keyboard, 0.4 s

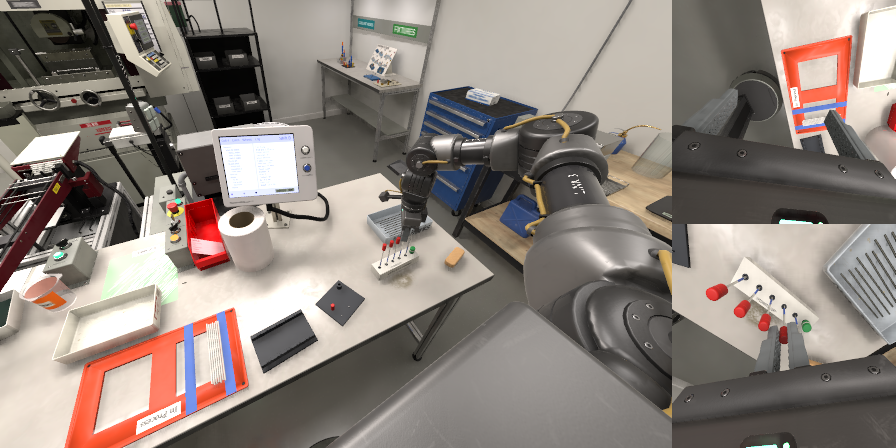R 219 574 554, 0 100 0, 17 0 98, 11. L -535 375 28, 0 100 1, -2 -1 100, 110. Base. Camera 723, 0 69 73, 100 0 0

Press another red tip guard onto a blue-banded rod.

R> f3 s1 x11
